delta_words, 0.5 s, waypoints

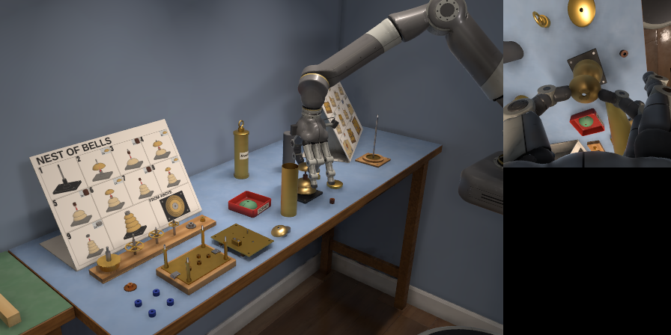R 174 600 1417, -4 100 5, 40 6 -91, 44, tips 0 -39 160, 30 103 172, 0 28 159, -30 103 172. Camera 701, 0 39 92, 100 0 0

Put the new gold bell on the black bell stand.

R down 10 tipaway 0 close 15t500503499m500494498r500500500
